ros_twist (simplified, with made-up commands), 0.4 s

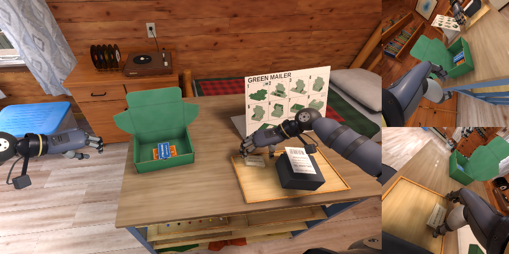R 454 -358 63, 1 3 -100, 28 96 3, 95, tips 15 -8 124, 21 102 125, 4 102 125, -12 103 122, -28 102 104. L 535 233 154, 29 -16 -94, -29 93 -25, 30, tips 15 -24 124, 24 -69 125, 7 -69 125, -10 -40 66, -22 -39 59. Base. Head -12 46. Camera 129 -18 632, 68 -15 -72, -22 -98 0

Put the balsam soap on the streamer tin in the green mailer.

right_twist: {linear: {x: -0.005, y: -0.004, z: -0.083}, angular: {x: -0.02, y: 0.01, z: 0.00}}
right_gripper: {position: 0.095}
right_thumb: {thumb_x: 0.000, thumb_y: 0.000, thumb_z: 0.000}
right_index: {index_x: 0.000, index_y: 0.000, index_z: 0.000}
right_middle: {middle_x: 0.000, middle_y: 0.000, middle_z: 0.000}
right_ring: {ring_x: 0.000, ring_y: 0.000, ring_z: 0.000}
right_little: {little_x: 0.000, little_y: -0.003, little_z: 0.000}
left_twist: {linear: {x: 0.000, y: 0.000, z: 0.000}, angular: {x: 0.00, y: 0.00, z: 0.00}}
left_gripper: {position: 0.029}
left_thumb: {thumb_x: 0.000, thumb_y: 0.000, thumb_z: 0.000}
left_index: {index_x: 0.000, index_y: 0.000, index_z: 0.000}
left_middle: {middle_x: 0.000, middle_y: 0.000, middle_z: 0.000}
left_ring: {ring_x: 0.000, ring_y: 0.000, ring_z: 0.000}
left_little: {little_x: 0.000, little_y: 0.000, little_z: 0.000}
cmd_vel: {linear: {x: 0.000, y: 0.000}, angular: {z: 0.000}}
head: {pan: 0.00, tilt: 0.00}
